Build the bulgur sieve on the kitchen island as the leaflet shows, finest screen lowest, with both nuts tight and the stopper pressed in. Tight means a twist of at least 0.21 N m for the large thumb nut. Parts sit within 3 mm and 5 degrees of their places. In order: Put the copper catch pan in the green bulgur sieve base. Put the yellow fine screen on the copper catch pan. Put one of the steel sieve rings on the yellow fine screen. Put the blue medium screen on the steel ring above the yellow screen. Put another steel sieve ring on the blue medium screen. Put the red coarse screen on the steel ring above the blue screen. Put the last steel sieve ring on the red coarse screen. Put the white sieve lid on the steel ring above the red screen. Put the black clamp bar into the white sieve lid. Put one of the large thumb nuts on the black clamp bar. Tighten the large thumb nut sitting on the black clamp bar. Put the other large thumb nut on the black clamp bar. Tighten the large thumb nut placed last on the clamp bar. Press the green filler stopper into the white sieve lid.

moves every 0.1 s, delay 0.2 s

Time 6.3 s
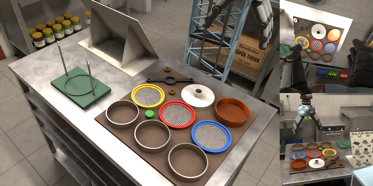C544 R574597417500600500584500445152t500408676i530590678m500590678r470590678e585465514

hold
R497500505
R493500513499501501500
R487499523498501501500
R482499532497502502500
R478499539497502502500
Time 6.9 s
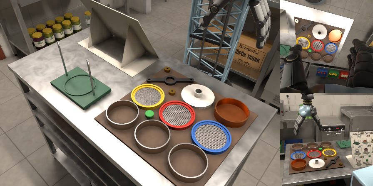C544 R572597420499600500583500444152t500408676i530590678m500590678r470590678e585464516

R476499542497502502500
R475499544497502502500
R475501544497502503500
R475502543497502503500
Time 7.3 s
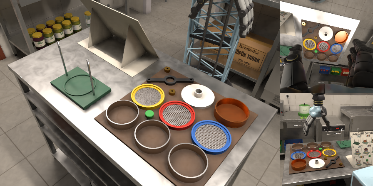C544 R564596436497600495582500442152t500408676i530590678m500590678r470590678e584457527

R476502542498503503500
R475502542498503502500
R473503543497502502500
R471502543497502503500
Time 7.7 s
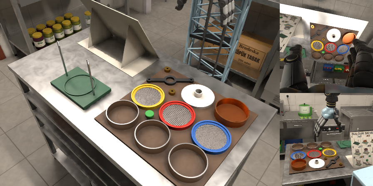C544 R554597453493599491580500440152t500408676i530590678m500590678r470590678e585451539

R470502543497502503500
R470502541497503503500
R470503540497502503500
R468505538498502503500
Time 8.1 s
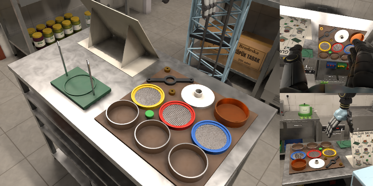C544 R542598470489598486578500438152t500408676i530590678m500590678r470590678e585447551

R467507537498502502500
R465509535498503502500
R464510534498502503500
R463512533498502503500
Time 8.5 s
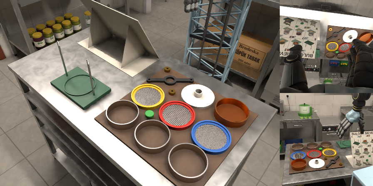C544 R529600485486597483576500435152t500408676i530590678m500590678r470590678e584446558

R462514531497502503500
R463514530497502503500
R466512528498502503500e481504502
R469511525498502503500e481504504
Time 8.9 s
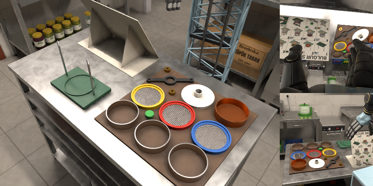C544 R515605498482596479574500433152t500408676i530590678m500590678r470590678e578446561

R471509523498502503500e480504507
R471508523498501502500e478505511
R471507523498501502500
R472509522498501502500
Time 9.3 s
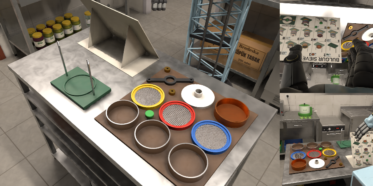C544 R502610508478595477573500431152t500408676i530590678m500590678r470590678e569448563

R472510521498502502500e476507513
R471509521498502502500e477507513
R472509521498501502500e477508516
R475508520498501502500e477507519
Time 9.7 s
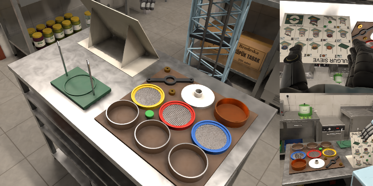C544 R491613516476594475572500430152t500408676i530590678m500590678r470590678e560450569

R479507518498501502500e480507519
R484505513e485505516
R491504508e490504511
R495502504
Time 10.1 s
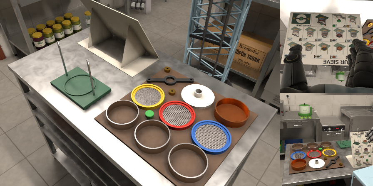C544 R481616524473592473571500429152t500408676i530590678m500590678r470590678e551453575

hold
hold
hold
R508500495t500503500i500497500m500497500r500497500
